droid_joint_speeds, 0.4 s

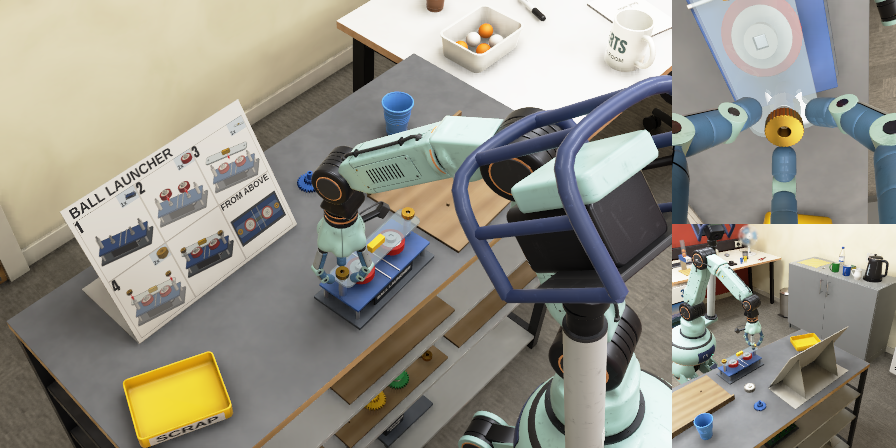R joints 1 10 107 1 53 -123, 428 -4 119, -1 1 -100, -52 85 1, 34, tips 0 -25 147, 22 12 146, -22 13 147. Torso joints 149. Base. Camera -67 864 1367, 34 -58 -75, -87 -49 -2

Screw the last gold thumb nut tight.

[-0.01, 0.01, -0.01, -0.02, 0.02, -1.68, 0.85, 0.000, 0.016, -0.002, -0.010, -0.004, 0.000, 0.013, -0.007, 0.000, 0.000, 0.000, 0.000, 0.000]
